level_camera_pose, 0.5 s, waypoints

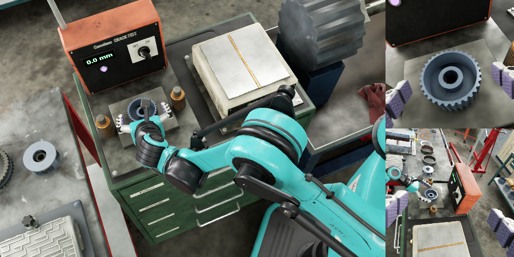R 160 506 649, -88 48 -3, -7 -7 99, 116. L -198 949 567, -24 58 78, 96 0 30, 116. Camera 1007, -4 88 47, 100 5 0
R540626412412548497493493599116 L450737392476558578596500530116

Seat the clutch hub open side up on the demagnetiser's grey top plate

R540626412412548498493492599116 L452732386476558578596500529116
